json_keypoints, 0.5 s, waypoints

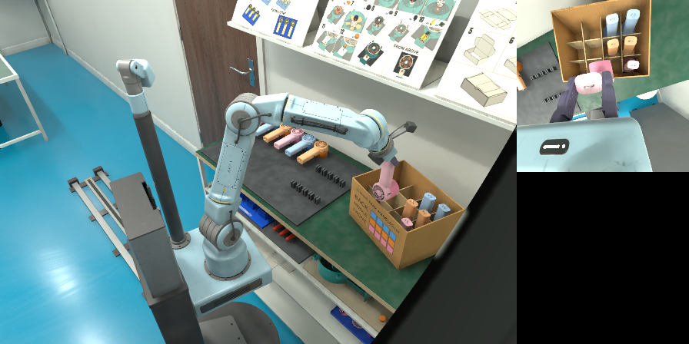R 549 -219 354, 60 -1 -80, 1 -100 2, 35. Base. Camera -178 -881 1085, 32 71 -63, 89 -46 -7
{"arm": {"points": [477.3, -217.6, 450.3, 548.9, -191.0, 353.7, 549.7, -246.1, 354.9]}, "base": [0.0, 0.0, 0.000]}

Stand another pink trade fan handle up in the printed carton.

{"arm": {"points": [483.0, -246.6, 449.1, 557.8, -244.2, 354.7, 556.2, -264.1, 355.1]}}
